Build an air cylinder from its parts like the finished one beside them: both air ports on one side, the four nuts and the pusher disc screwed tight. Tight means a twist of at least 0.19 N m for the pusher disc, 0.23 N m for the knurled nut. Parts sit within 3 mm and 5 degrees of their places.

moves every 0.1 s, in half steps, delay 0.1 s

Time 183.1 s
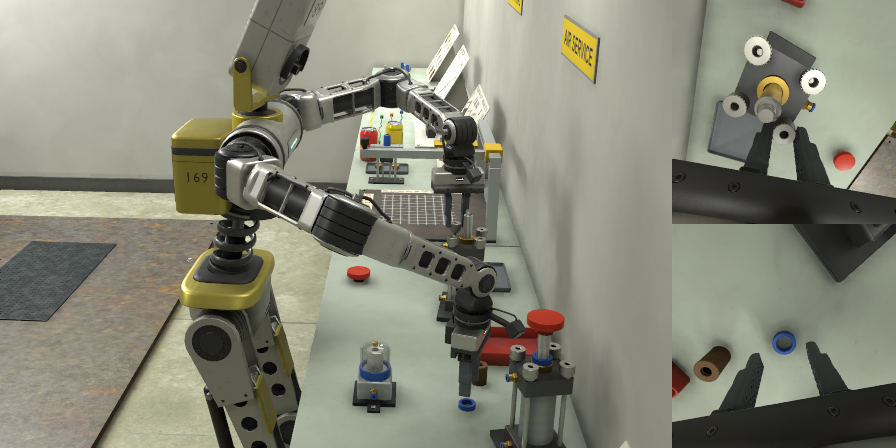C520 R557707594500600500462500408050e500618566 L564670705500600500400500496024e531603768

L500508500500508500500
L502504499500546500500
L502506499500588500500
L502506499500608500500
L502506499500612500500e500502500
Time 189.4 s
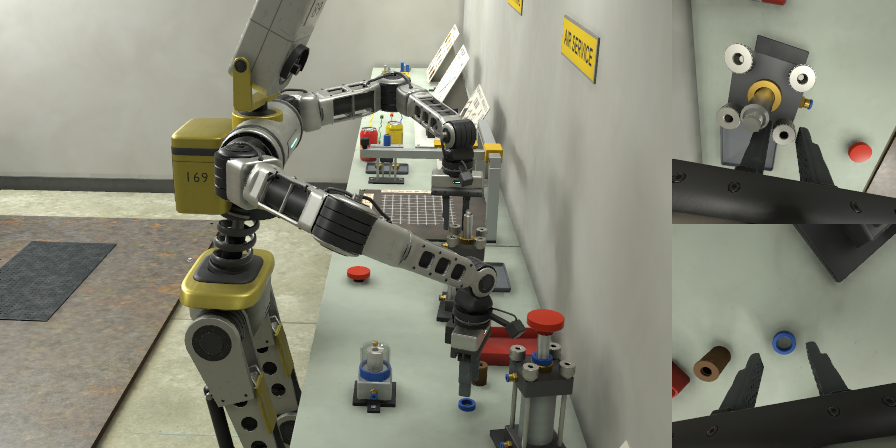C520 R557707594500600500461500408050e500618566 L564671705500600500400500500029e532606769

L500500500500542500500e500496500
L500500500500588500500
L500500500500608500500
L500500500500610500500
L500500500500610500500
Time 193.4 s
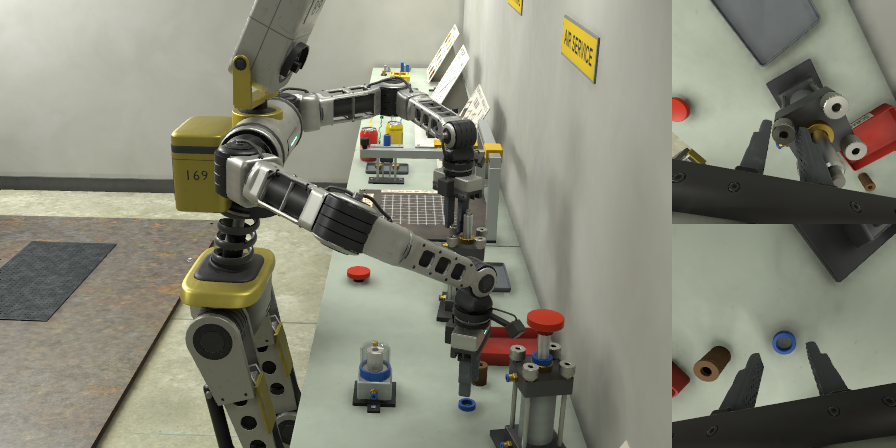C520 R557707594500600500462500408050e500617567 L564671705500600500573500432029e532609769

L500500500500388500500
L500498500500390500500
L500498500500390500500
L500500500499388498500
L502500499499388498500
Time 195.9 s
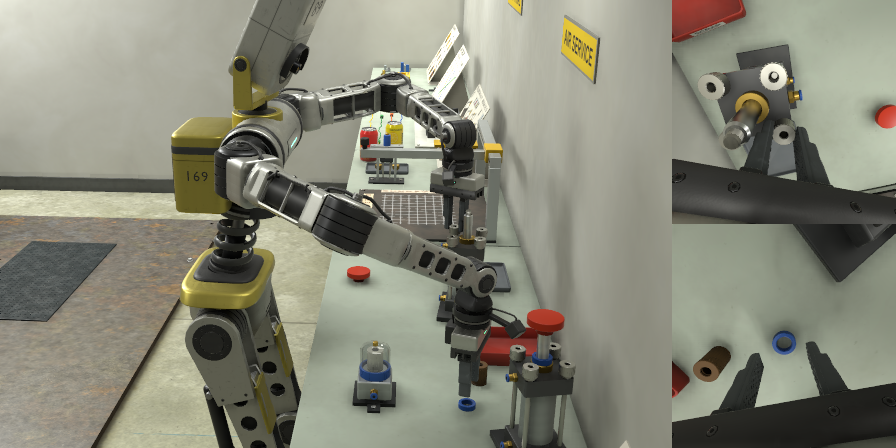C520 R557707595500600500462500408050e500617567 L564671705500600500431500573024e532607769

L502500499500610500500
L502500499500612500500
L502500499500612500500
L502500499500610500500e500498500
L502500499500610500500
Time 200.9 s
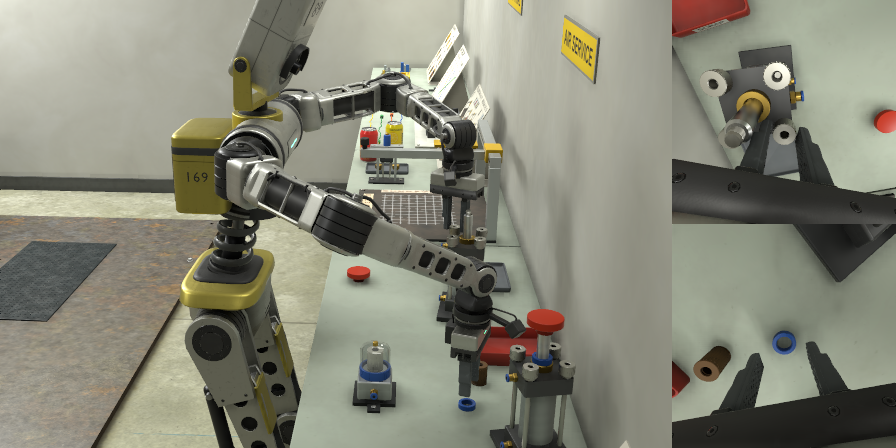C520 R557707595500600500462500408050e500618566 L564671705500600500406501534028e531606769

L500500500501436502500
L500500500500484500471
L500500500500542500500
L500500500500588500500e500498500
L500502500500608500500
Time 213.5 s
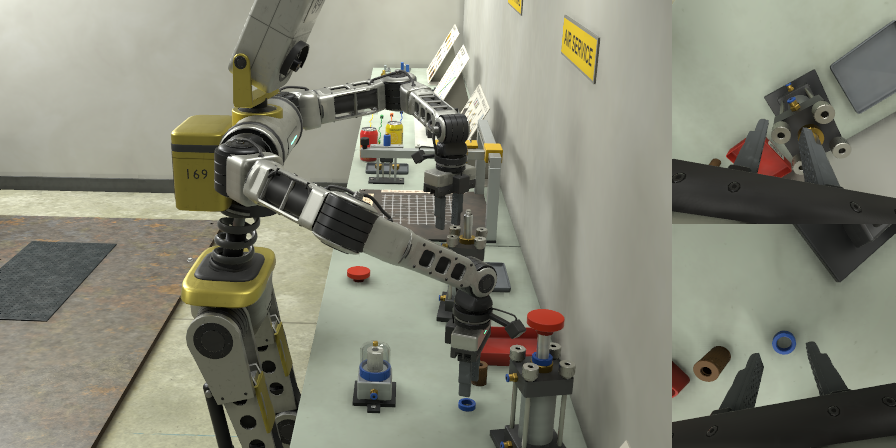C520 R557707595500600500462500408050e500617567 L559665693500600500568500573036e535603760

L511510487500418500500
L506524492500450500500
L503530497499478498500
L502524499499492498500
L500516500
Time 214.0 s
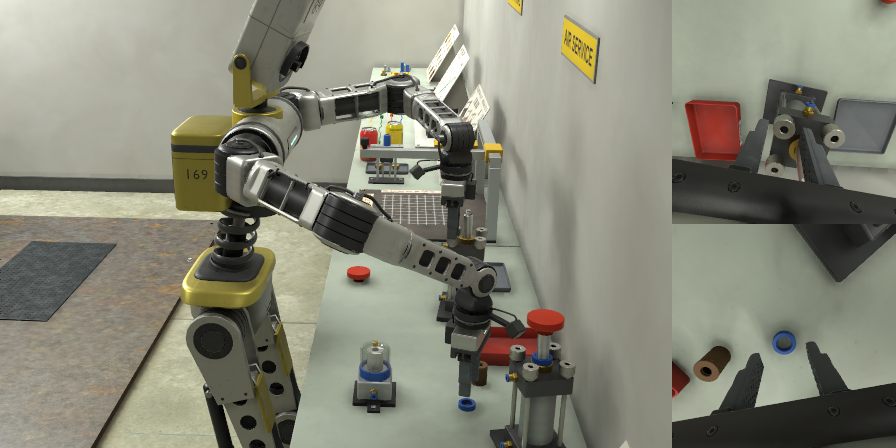C520 R557707595500600500462500408050e500617567 L560670690500600500522500597036e536606758

hold
L500502500500526500464
L500500500500570500500
L500500500500600500500
L500500500500610500500
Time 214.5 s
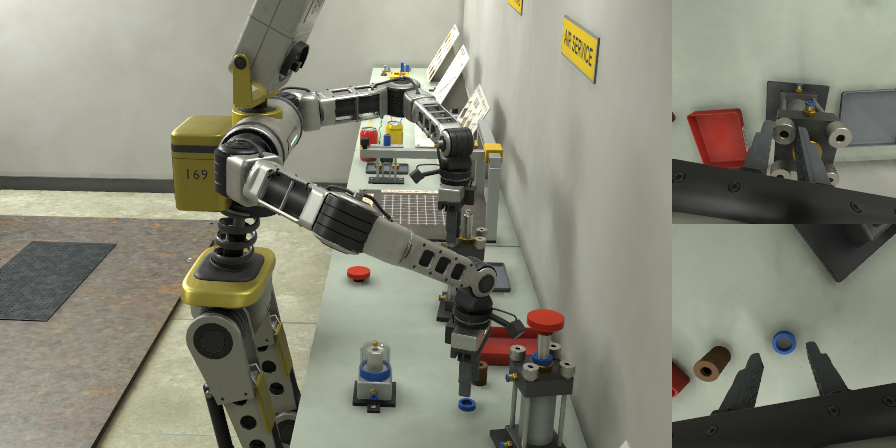C520 R557707595500600500462500408050e500617567 L560672690500600500553500585024e536607758

L500500500500612500500e500498500
L500500500500612500500
L500500500500614500500
L500500500500614500500
L500500500500612500500
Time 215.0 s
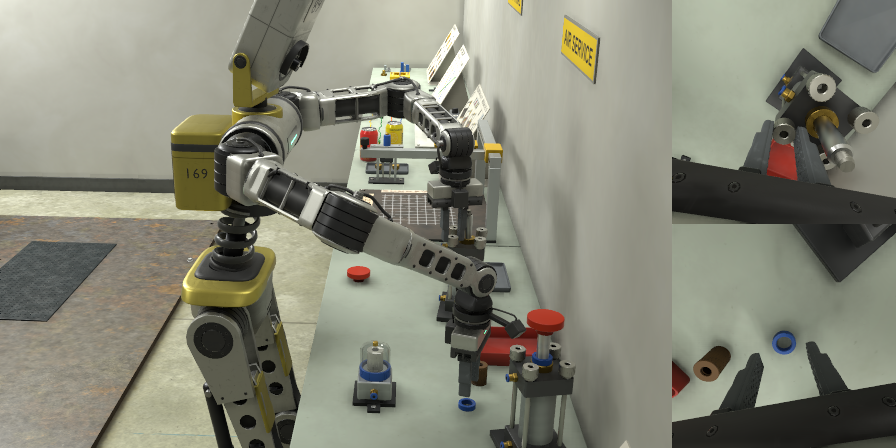C520 R557707594500600500462500408050e500617567 L560672690500600500600500497024e536608758

L500500500500614500500
L500500500500608500500
L502500499500600500500
L502500499500580500500e501494496
L502500499500548500500
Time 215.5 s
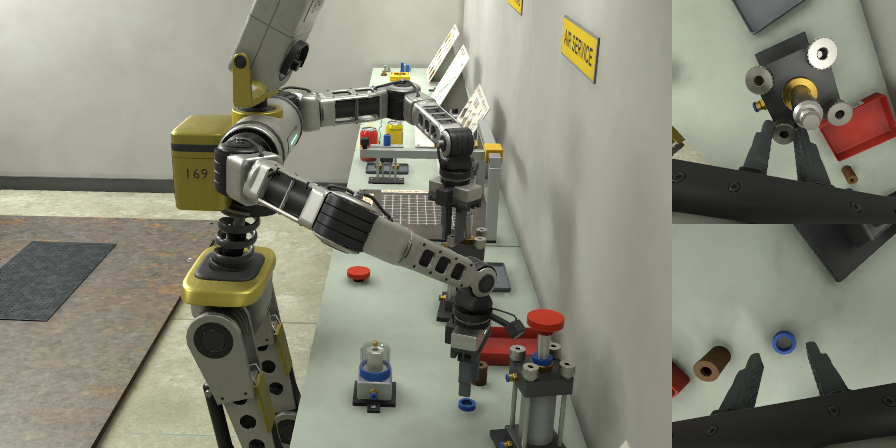C520 R557707595500600500462500408050e500617567 L560672690500600500554500416024e536608758

L500498500500524500500
hold
hold
hold
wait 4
L499498498500536500500
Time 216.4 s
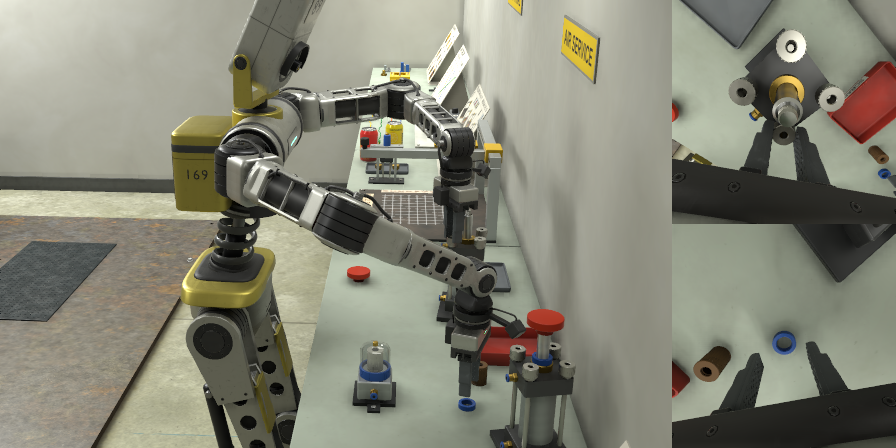C520 R557707594500600500462500408050e500617567 L561672690500600500540500408024e536608758

L499498498500568500500
L500498500499558498500
L500498500499532498500
L500498500500514500500
hold
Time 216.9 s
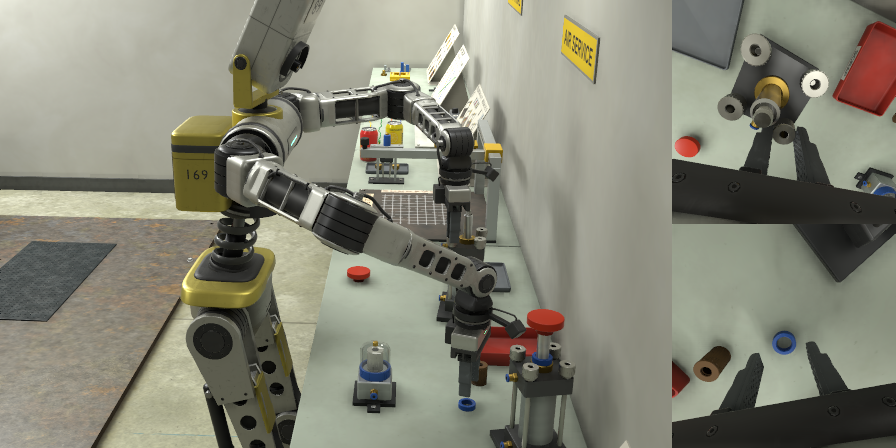C520 R557707594500600500462500408050e500617567 L560672690500600500503500400024e536608758

hold
L500498500500500500510
L500498500500500500505
hold
hold
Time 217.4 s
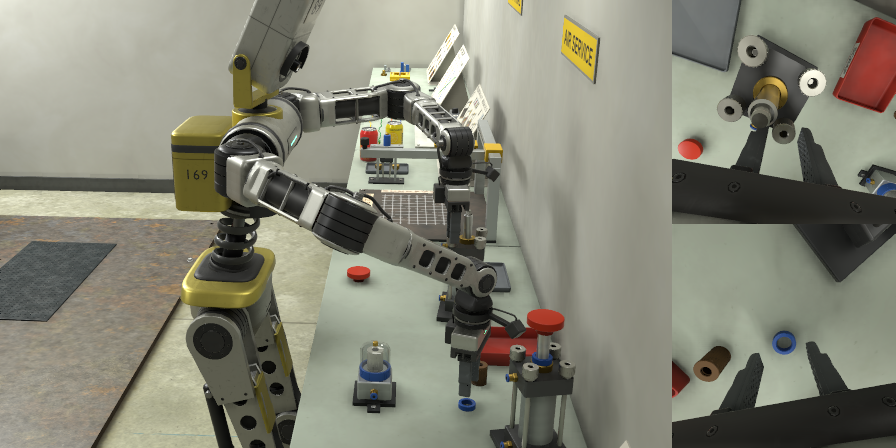C520 R557707594500600500462500408050e500617567 L560671690500600500502500400029e536608758

L500498500
L500488500
L501476498500496500500
L507470486500474500500
L514472474500450500500
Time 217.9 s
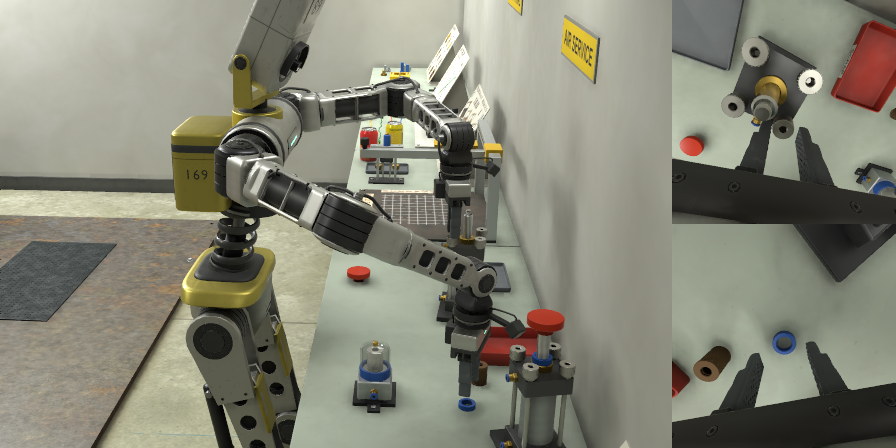C520 R557707595500600500462500408050e500617567 L561667689500600500510500400029e537606757

L522482465500426500500
L528494464500408500507
L534500479500400500500
L537502498500398500500e502494485
L540502518500402500500e499492498
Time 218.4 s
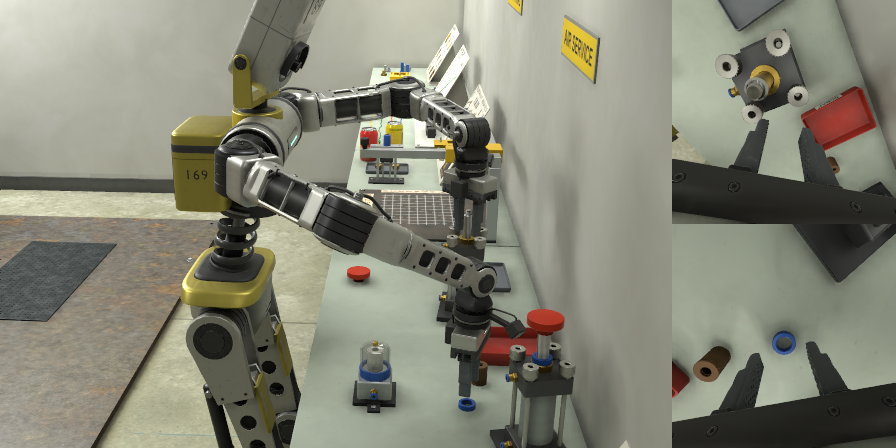C520 R557707594500600500461500408050e500617567 L569665683500600500580500441036e539605748

L541506528499412498500
L529520521499442498500
L513530509500472500500
L503528503
L501520502
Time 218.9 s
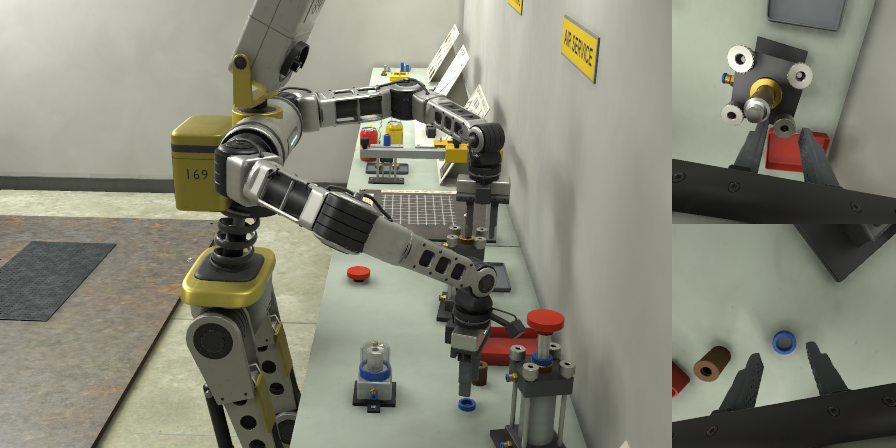C520 R557707595500600500462500408050e500617567 L575670687500600500599500483036e539607749

L500510500
L500504500500508500464
L500502500500546500500
L500500500500588500500
L500500500500608500500
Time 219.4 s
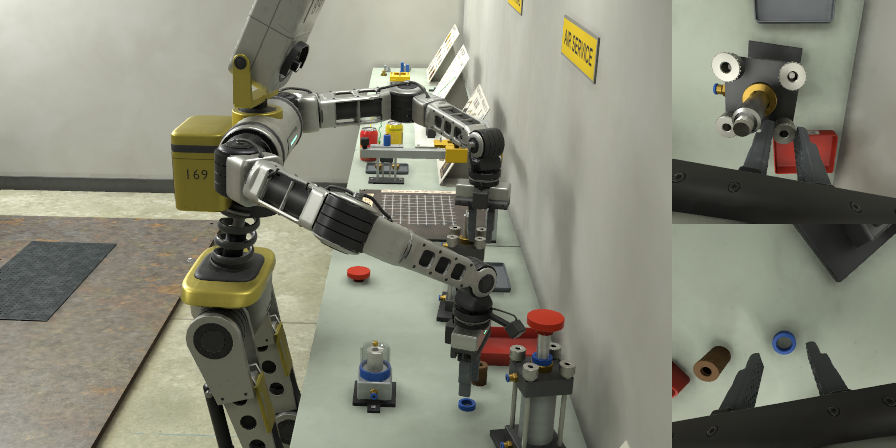C520 R557707595500600500462500408050e500617567 L575671687500600500587500452025e539608749

L500500500500612500500
L500500500500614500500
L500500500500612500500
L500500500500604500500
L500500500500594500500
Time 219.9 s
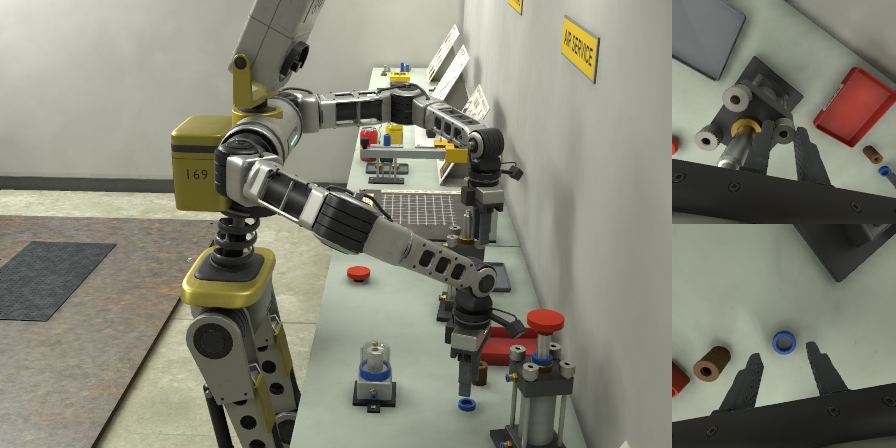C520 R557707594500600500462500408050e500617567 L575671687500600500505500400025e539609749

L500500500500564500500
L500500500500532500500
L500500500500516500500
hold
hold
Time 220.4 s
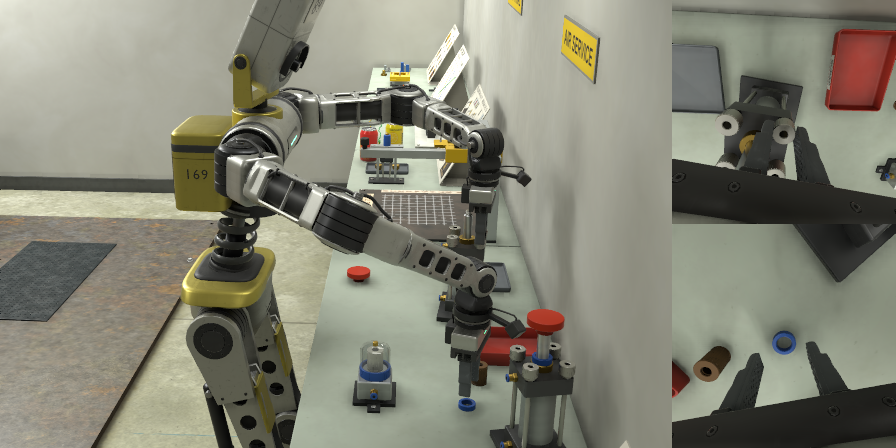C520 R557707594500600500462500408050e500617567 L575671687500600500473500404024e539610749

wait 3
L500502500
hold
hold
L500506500
L500510500
L500514500
L500516500
L500518500
L500520500
hold
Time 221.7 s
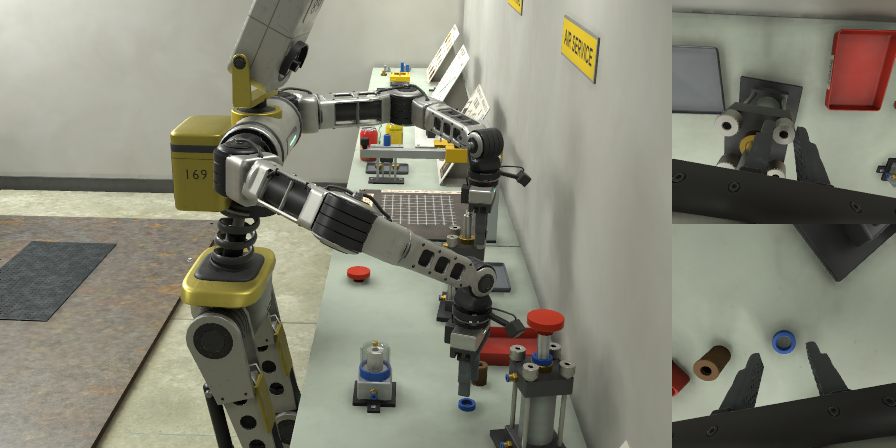C520 R557707595500600500462500408050e500617567 L575672687501600500473500404024e539610749

hold
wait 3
L500508500
L500502500501500502510
L500500500501500502505
hold
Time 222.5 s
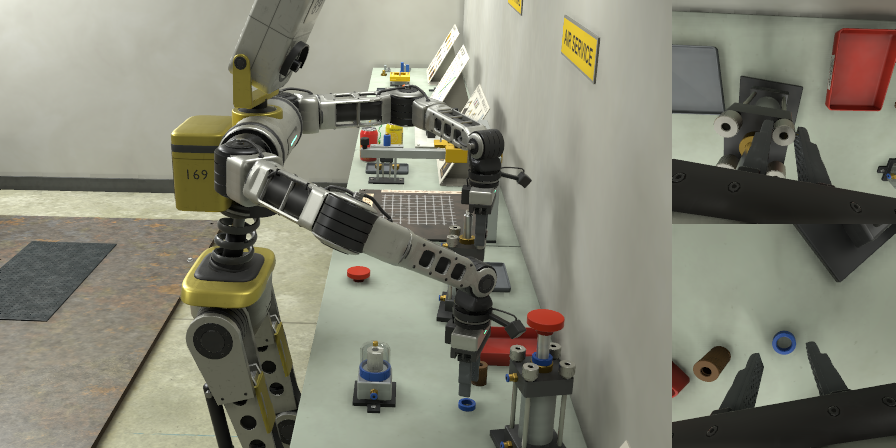C520 R557707594500600500462500408050e500617567 L575672687500600500473500404032e539610749

hold
L500498500
L500488500
L500480500
L500484500
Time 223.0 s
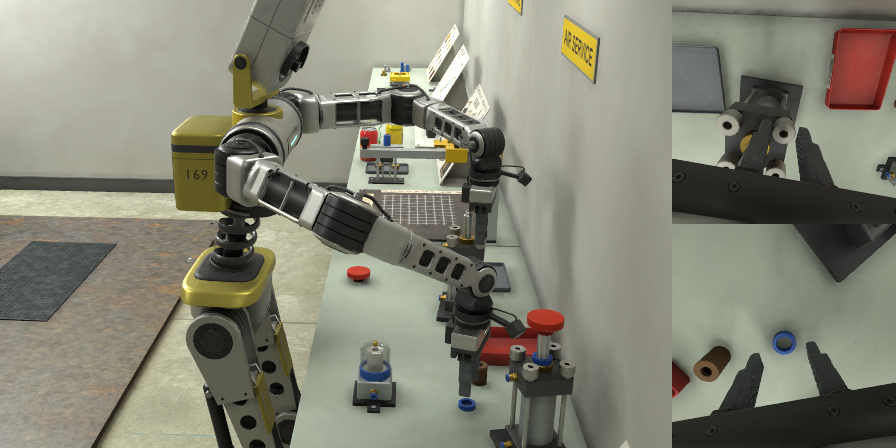C520 R557707594500600500462500408050e500617567 L575670687500600500473500404029e539609749

hold
hold
L500500500500500500486
hold
hold
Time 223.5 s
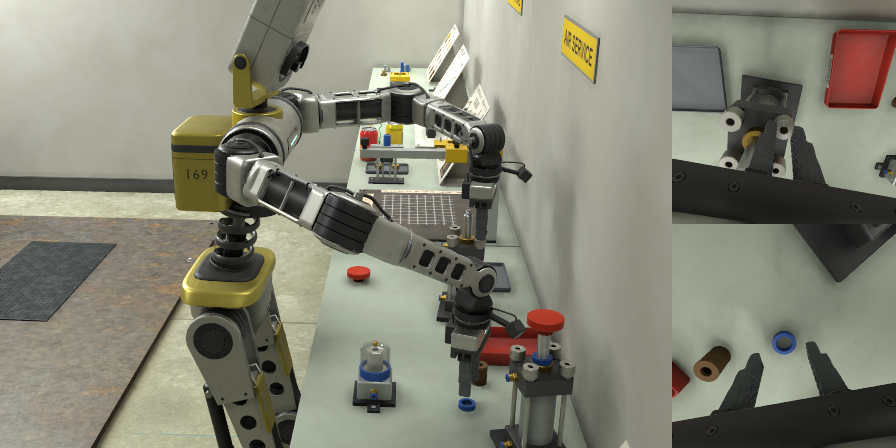C520 R557707594500600500462500408050e500617567 L575669687500600500473500404015e539609749

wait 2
L500506500
L500512500e499498502
L500518500
L500524500
L500534500
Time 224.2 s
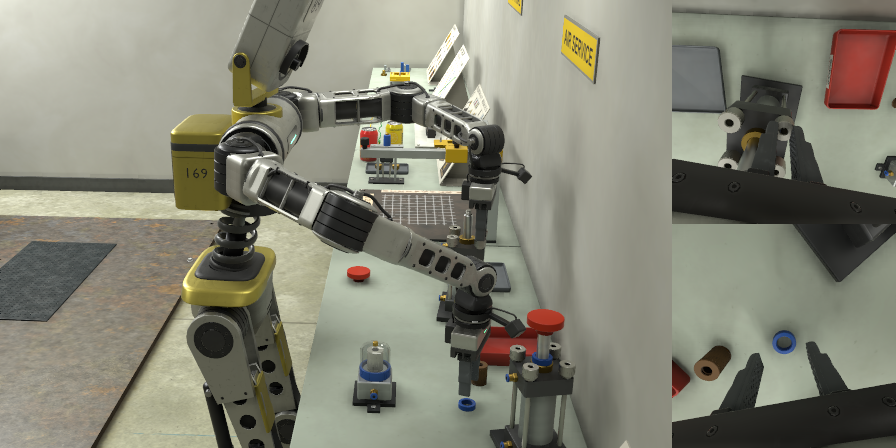C520 R557707595501600500462500408050e500616567 L575670687500600500473500404015e539608749

L500540500
L500544500
L500548500501502502500
L500548500501512502500
L500548500501522502500
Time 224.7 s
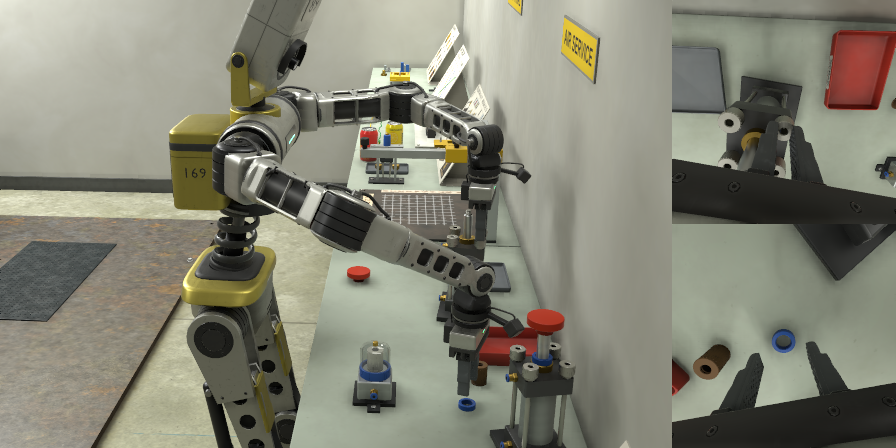C520 R556707595501600500462500408050e500617567 L575670687501600499472500404015e539609749

L500548500501524502500
L501548502501522502500
L502548501501518502500
L502548501501514502500
hold
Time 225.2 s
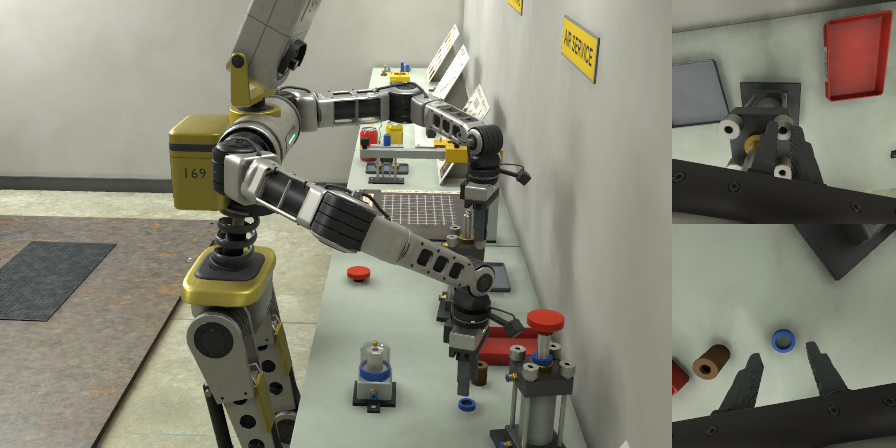C520 R556707595501600500462500408050e500617567 L575670687501600500456500410015e539609749

hold
L502538501501504502500
L502528501
L502514501
L502498501500502500514
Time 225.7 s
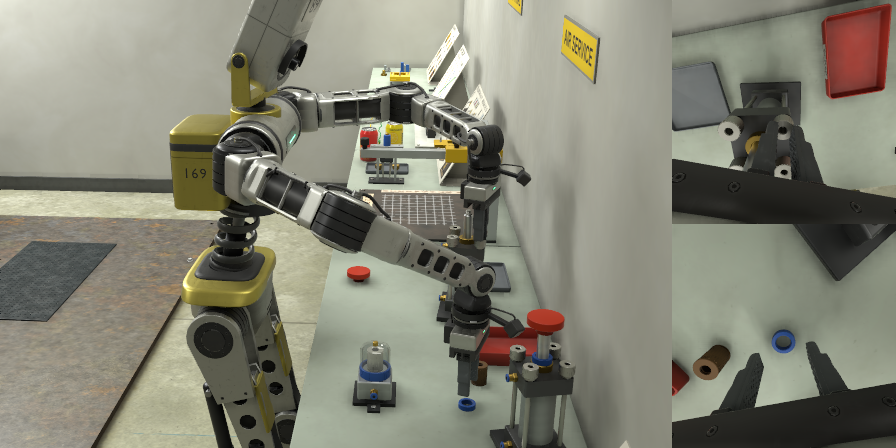C520 R557707594501600500462500408050e500617567 L575670687500600500454500411015e539609749

L502484501
L502472501498496499500
L507470502498470501500
L512476507500442500500
L517488510500418500500
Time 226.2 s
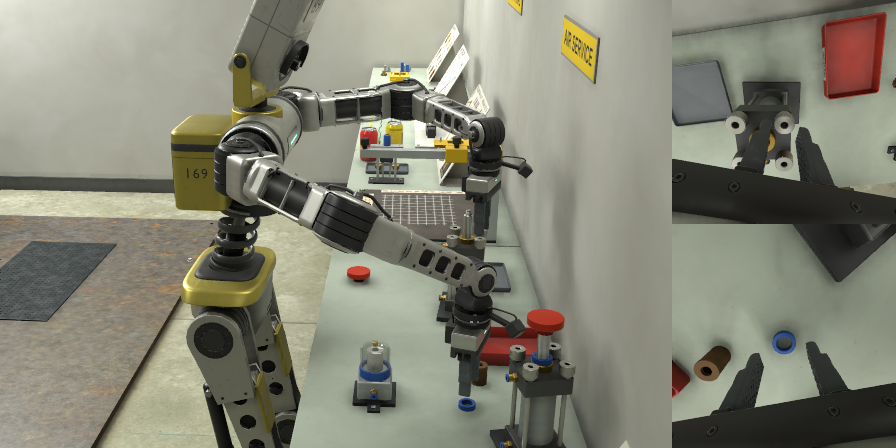C520 R557707595500600500462500408050e500616567 L576664687500600500468500405029e538606749

L522496511500404500500
L522500511500398500500
L520502511500398500500e501494496
L518502512500398500500e499494498
L516502512500398500500e498492501
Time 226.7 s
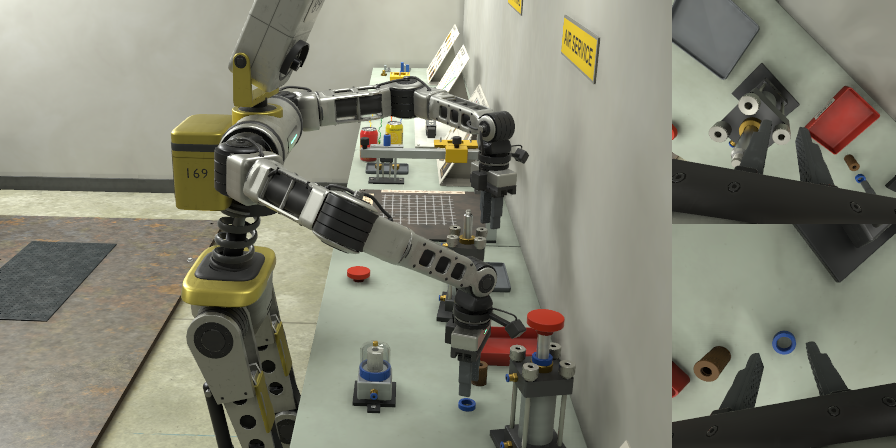C520 R557707595500600500462500408050e500617567 L581663690500600500555500416029e538605748

L510502514500398500500e499498504
L506502515500398500507e498498509
L502504516500398500500
L498504517500398500500
L492504517500398500500
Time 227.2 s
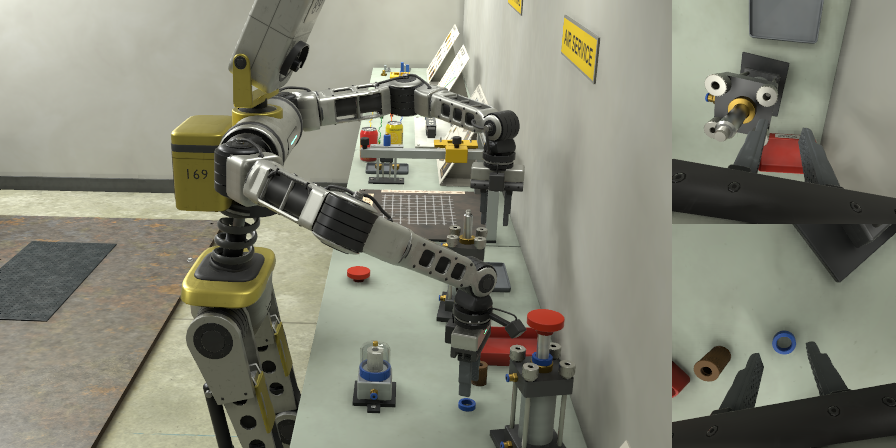C520 R557707594500600500461500408050e500617567 L583664694500600500600500497036e538604751

L490504517500398500500
L486504518500398500500
L484504519500398500500
L485506521500398500500e493488520
L486510518500404500500
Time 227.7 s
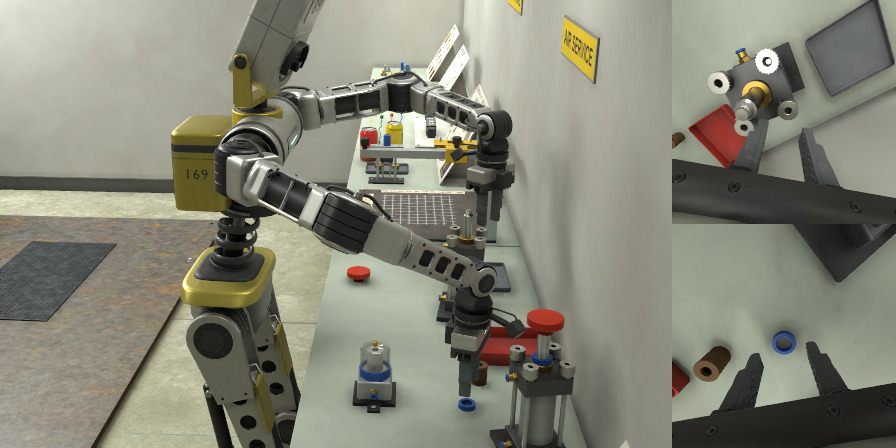C520 R557707595500600500462500408050e500617567 L580665699500600500560500580036e536602757

L490520511500434500500
L495530505500466500500
L499528502
L500520500
L500510500500500500500
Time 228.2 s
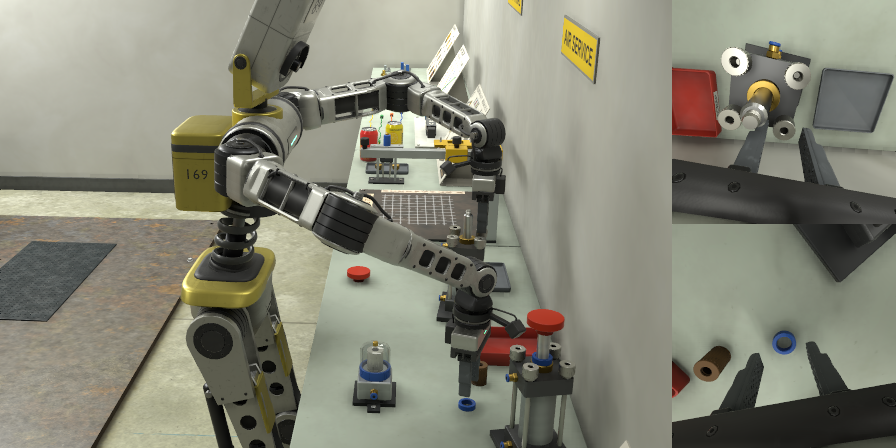C520 R557707595500600500462500408050e500617567 L578671702500600500522500598036e536604759

L500504500500506500464
L500502500500546500500
L500500500500588500500
L500500500500608500500
L500500500500612500500
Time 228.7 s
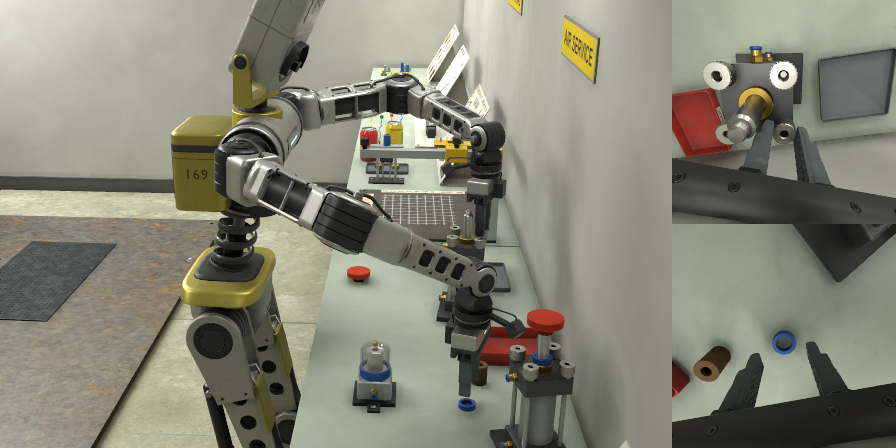C520 R557707594500600500462500408050e500617567 L578672702500600500561500579025e536605759

L500500500500614500500
L500500500500612500500
L501500502500604500500
L501500502500592500500e500498500
L500500500500564500500
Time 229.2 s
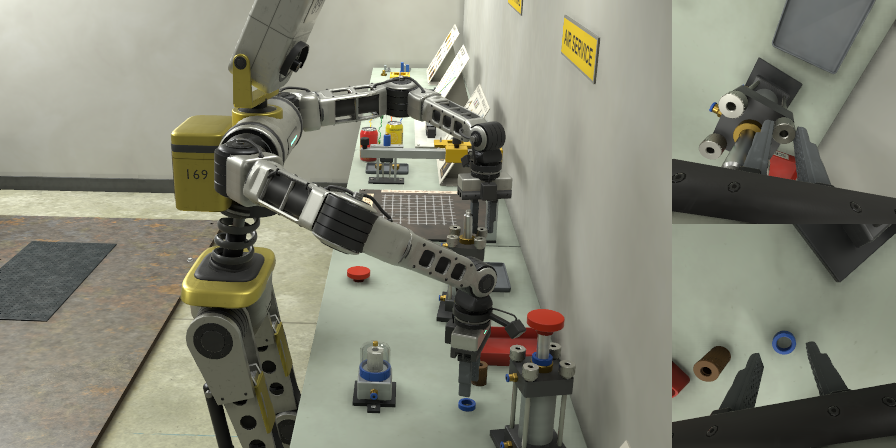C520 R557707594500600500462500408050e500617567 L578672702500600500600500492024e536607759

L499500498500536500500
hold
L500500500500504500500
L500500500500502500500
hold
L502500499500502500510
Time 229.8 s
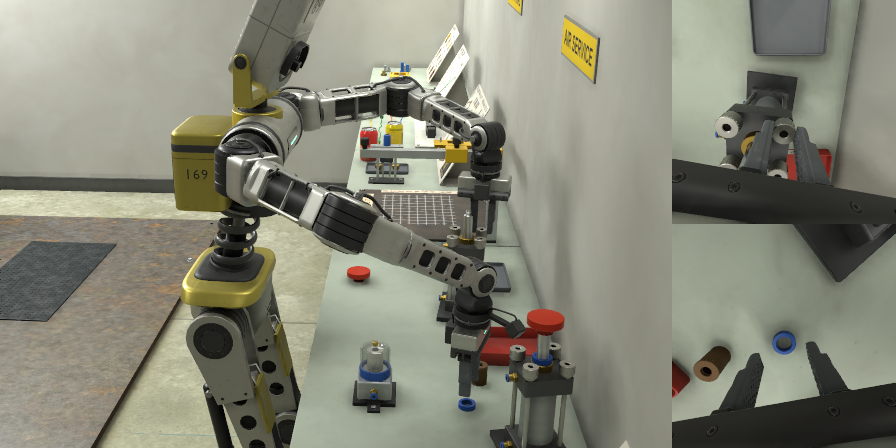C520 R557707594500600500462500408050e500617567 L578672702500600500595500469024e536607759

L502500499500500500504
hold
hold
hold
L498490501
L499476502
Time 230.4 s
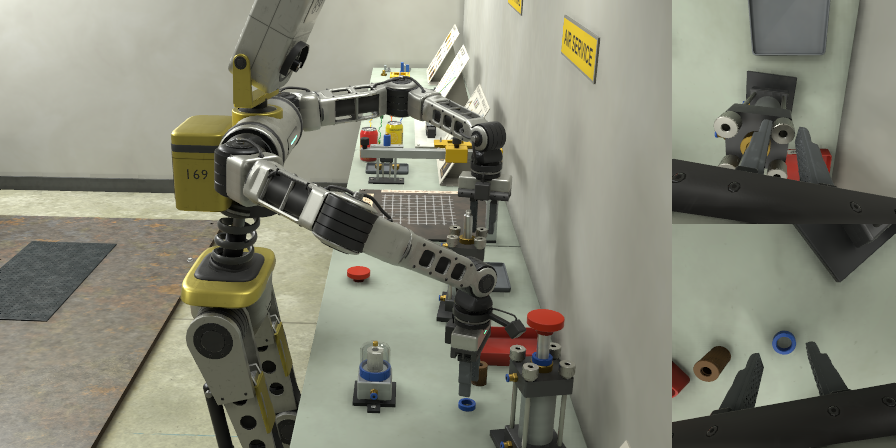C520 R557707595500600500462500408050e500617567 L578671702500600500595500469028e536606759

L492468515500498500500
L481470530500494500500
L464482537500488500500
L451494532500484500508
L443504505500484500500
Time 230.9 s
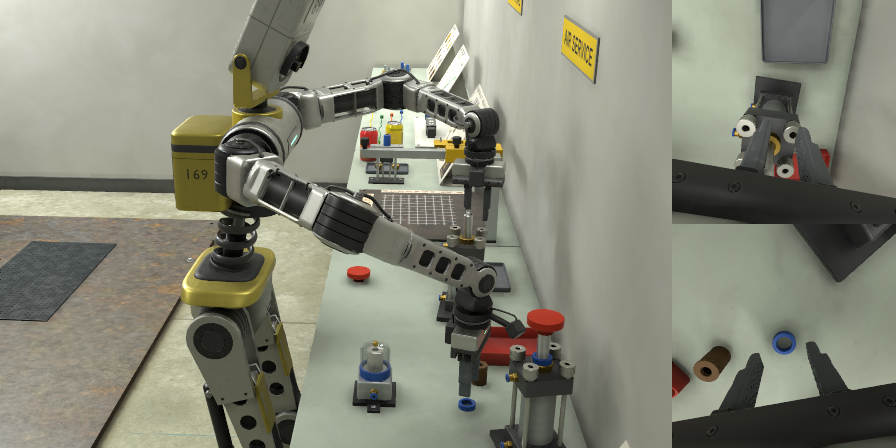C520 R557707595500600500462500408050e500617567 L573665708500600500597500475028e531603769

L448510477500488500500
L467522476501492502500
L487530489
L498528499
L500518500
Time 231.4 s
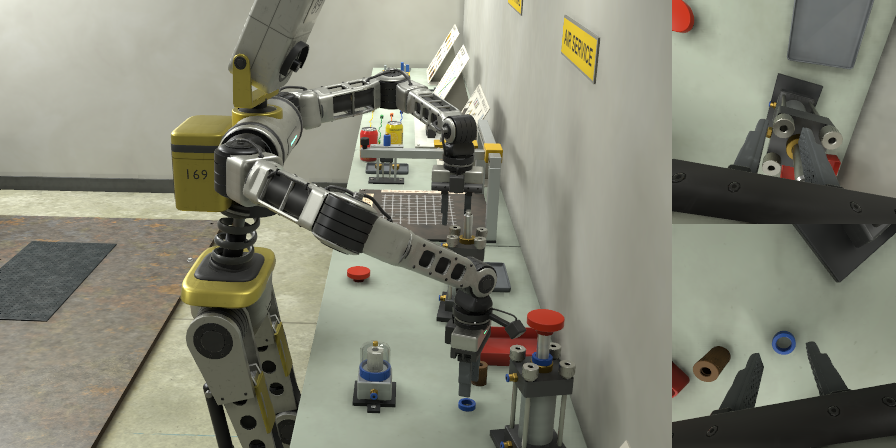C520 R557707594500600500462500408050e500617567 L564670705500600500598500483036e531605769

L500510500
L502504499500508500464
L502500501500546500500e500496500
L501498502500588500500
L500498500500608500500
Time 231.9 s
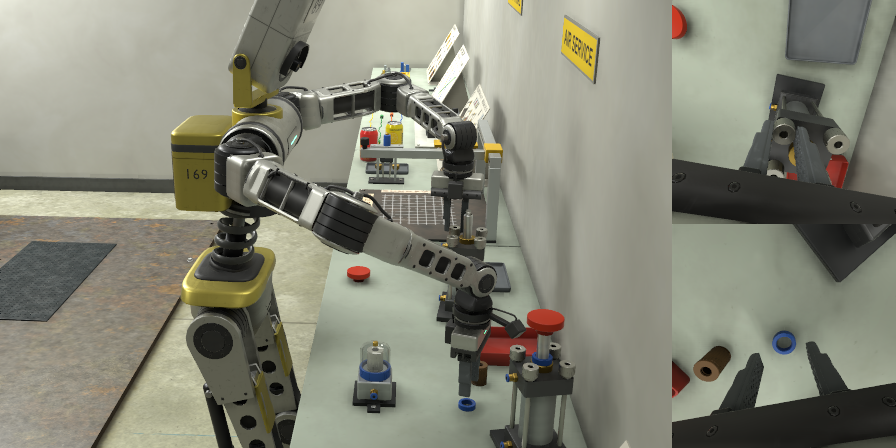C520 R557707595500600500461500408050e500617567 L564672705500600500592500460025e532605769

L500500500500612500500
L500500500500614500500
L500500500500612500500e500500500
L500500500500604500500
L498500501500594500500
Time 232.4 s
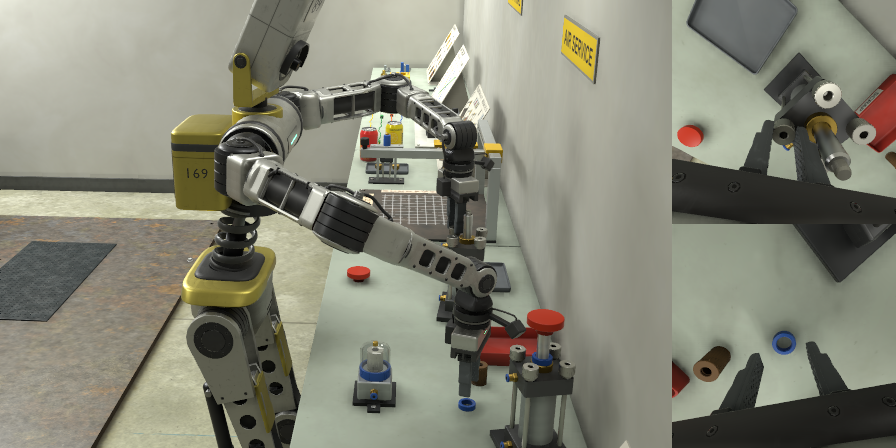C520 R557707594500600500462500408050e500617567 L564672705500600500514500401025e532606769

L500500500500564500500
L500500500500534500500
hold
hold
hold
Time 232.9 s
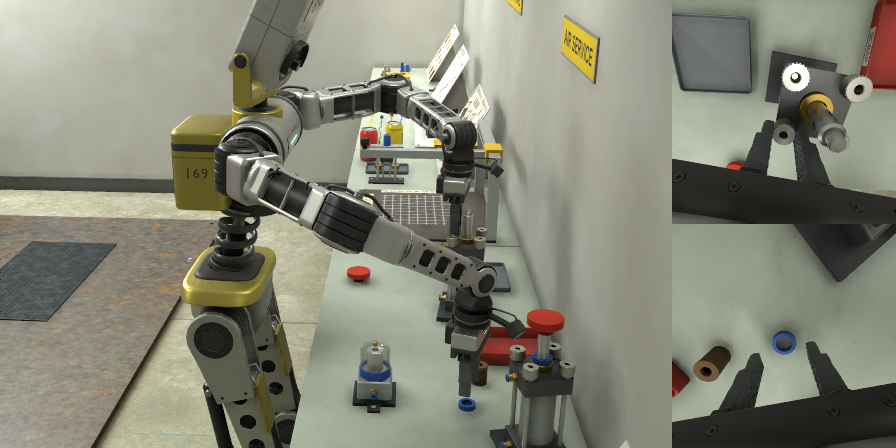C520 R557707595500600500462500408050e500617567 L564672705500600500474500404024e532607769

L500500500500538500500
L500500500500570500500
L500500500500558500500
L501500502500532500500
hold
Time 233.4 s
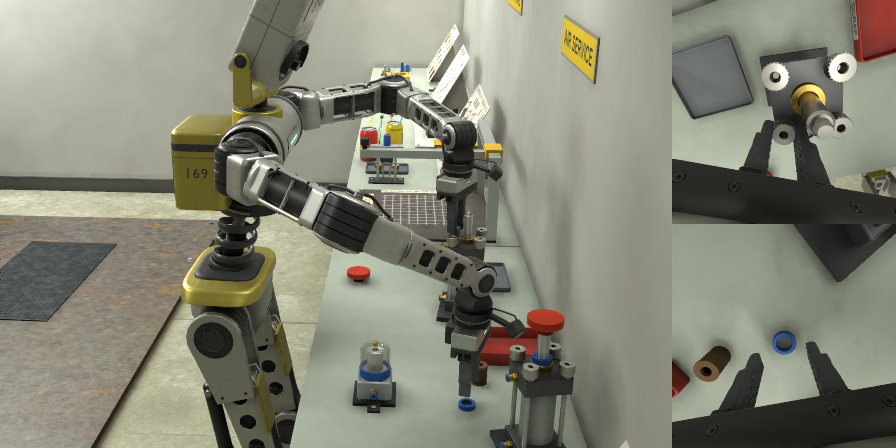C520 R557707595500600500462500408050e500617567 L564672705500600500441500419024e532608769

L501500502500504500500
hold
hold
R500510500 L500500500500502500510
R500524500500500500495 L500498500500502500505
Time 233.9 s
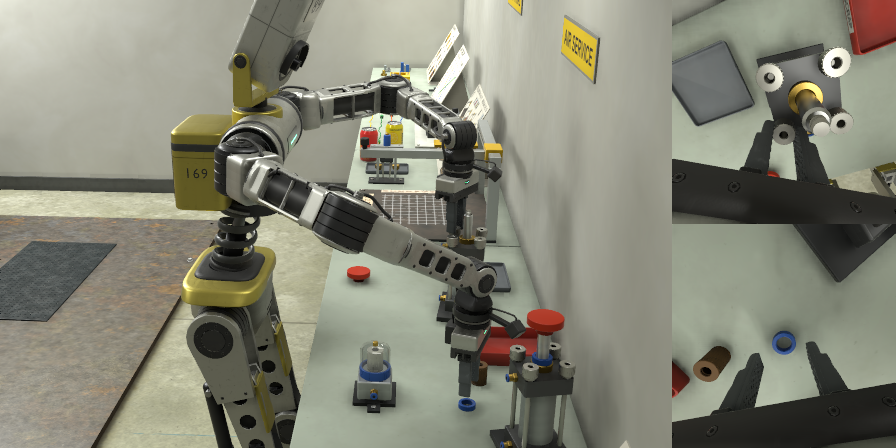C520 R557708594500600500461500408050e501617567 L564672705500600500438500421033e532608769

R501538502 L500484500e499484498
R499544502 L500466500
R498536501 L500434500
R500520500 L495416503500494500506
R500508500 L474450517502466499500
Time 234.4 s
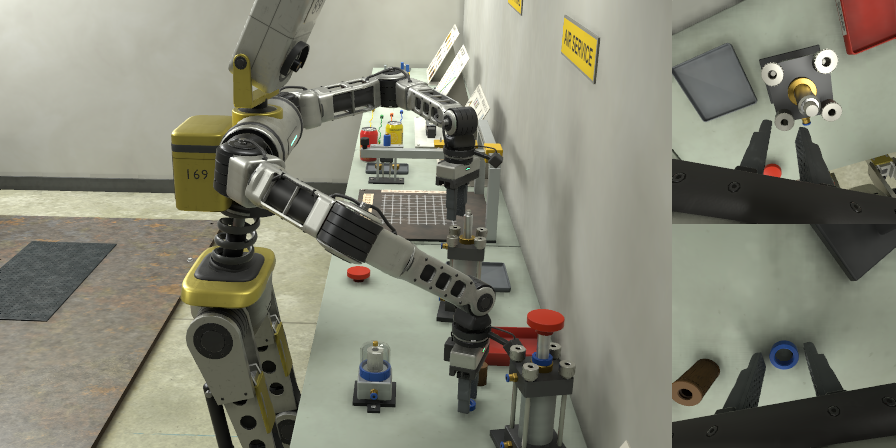C520 R557717595500600500461500408045e502622569 L563659705500600500439500421034e530601770

R500502500500500500460 L449502532502436499507
R500500500500500500460 L435542544500418500500
R501500502500500500460 L432558547498412501507
L428566548500410500500e459520555
R500498500 L428568546500410500507
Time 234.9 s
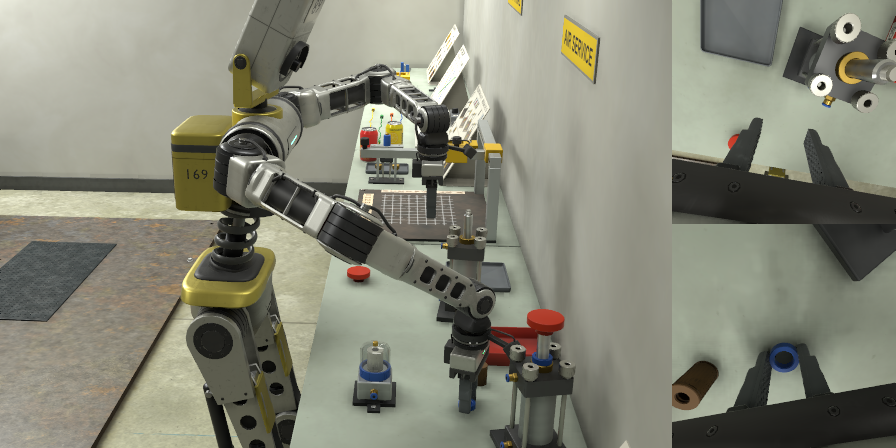C520 R557717595500600500461500408030e502622569 L547668716501600500507500400048e521604783

R500486500 L429568546500410500500
R501470504 L429568546499410502507
R504446522 L429568546499410502500
R504430545 L430568548500410500507
R508424568e521460515 L430568548500410500500e442526538
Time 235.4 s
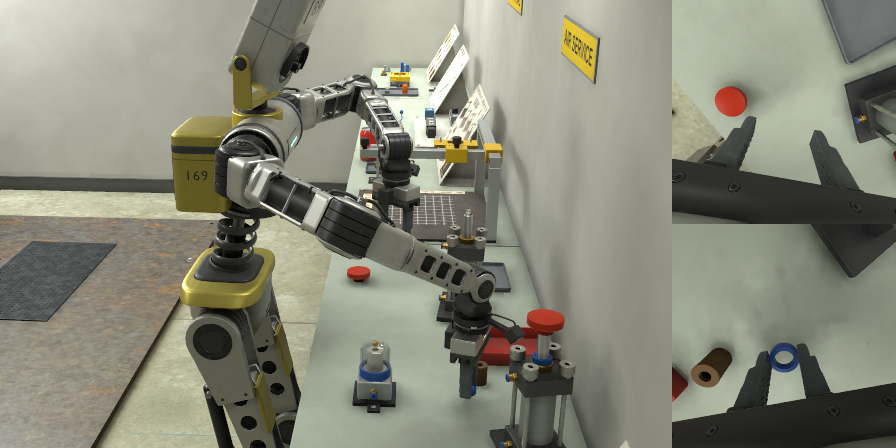C520 R558707599501600500461500408030e502617568 L528687729500600500579500439069e508614796

R511428586501498502500 L429566546500410500505
R511434596 L437560542500418500500
R510440601 L445552535500432500500
R512440600 L463536524500452500500
R512440600500498500500 L479520514500472500500
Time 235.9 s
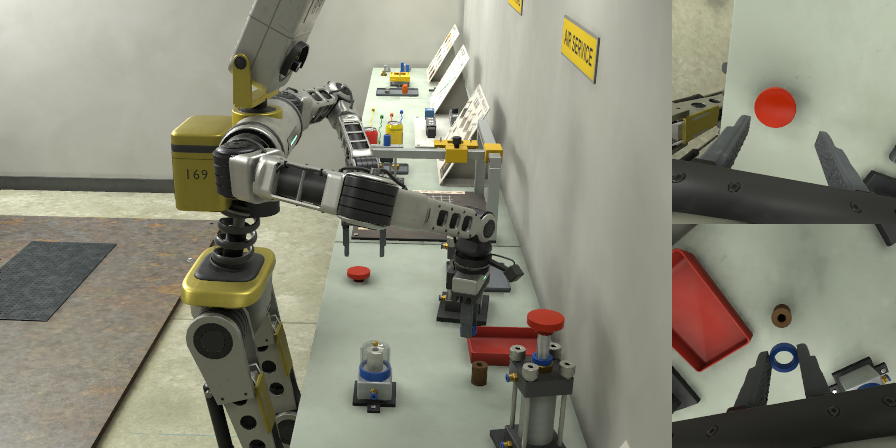C520 R561688625500600500462500407030e512609578 L512702739500600500600500502074e494619803

R512440600 L491510506500488500500
R512440600e539466568 L497504503501496502503
R512440600e536468573
R512440600500498500500
R512440600
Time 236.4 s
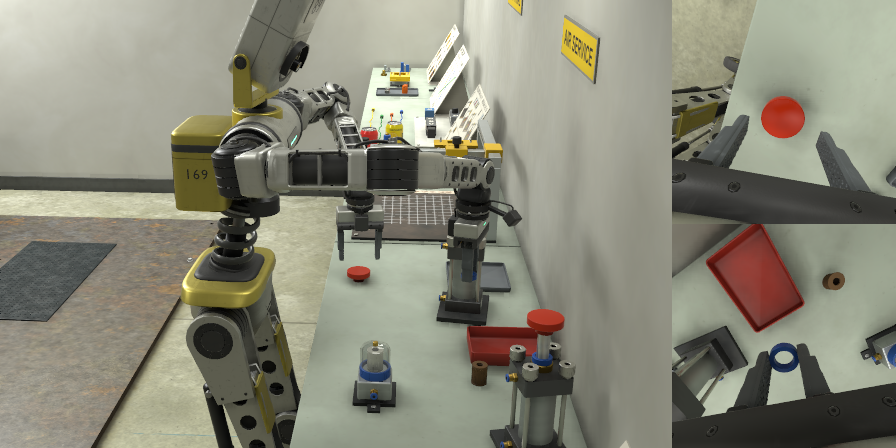C520 R564672652500600500463500407030e521602596 L511703740500600500600500508077e493619804

R512440600 L500498500
R512440600
R512442600
R513442602502498499500
R512448600
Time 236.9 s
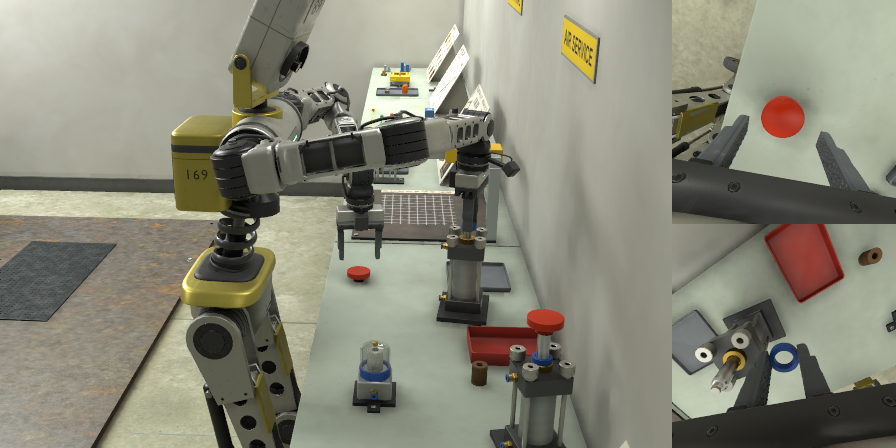C520 R567656680499600500464500407030e526596621 L511703740500600500600500508077e493619804

R510468591499498498500
R508488575
R506506544
R505514517
R502512501
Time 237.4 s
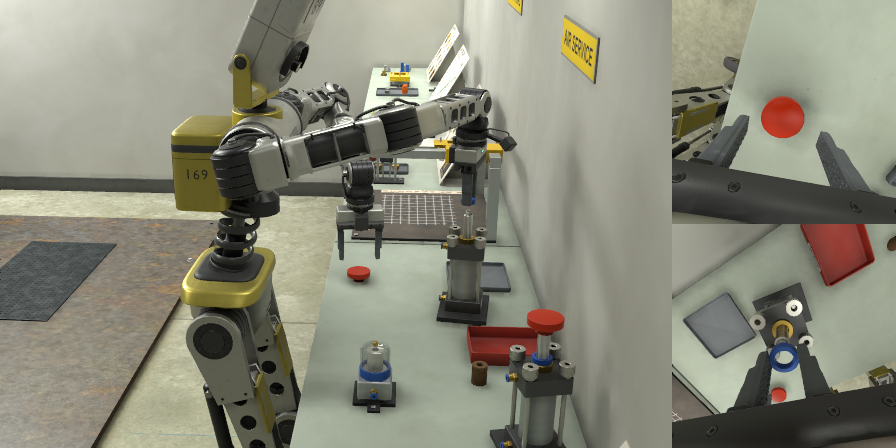C520 R569653696500600500465500406030e525598639 L511703740500600500600500508077e493619804

hold
hold
hold
R502512499
R502524499
R502530501
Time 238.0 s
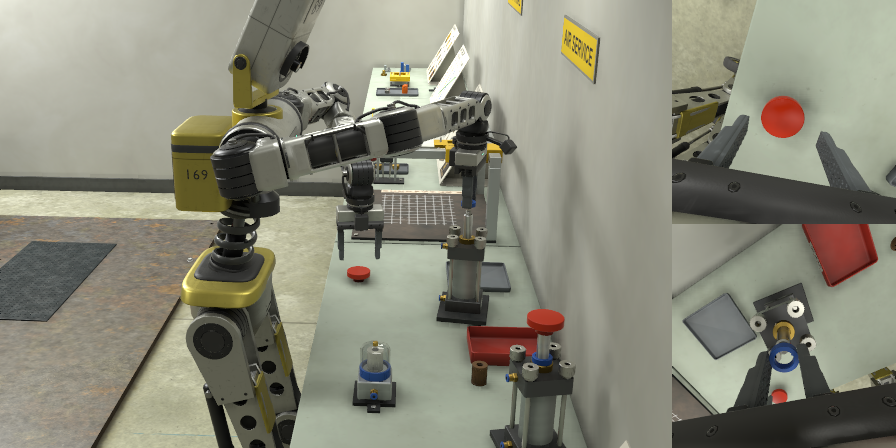C520 R569655696500600500465500406030e525599639 L511703740500600500600500508077e493619804

R501530502
R500528500
R499526498
R500532500
R500538500
